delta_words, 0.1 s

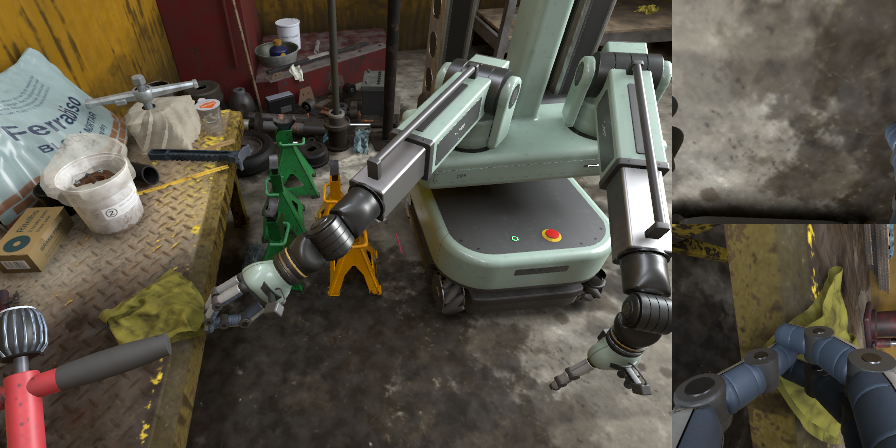R -230 570 382, -83 45 -34, -48 -88 1, 0, tips 0 0 145, 12 3 146, -12 3 146. L 499 828 389, 0 100 0, -100 0 -8, 126, tips 0 75 145, 12 -74 147, -12 -74 147. Camera 1024, -3 68 73, 100 4 0

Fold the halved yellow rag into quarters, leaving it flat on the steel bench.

R right 6 down 8 near 1 tipaway 8 ccw 5 tipleft 5t500520488i500485492m500485491
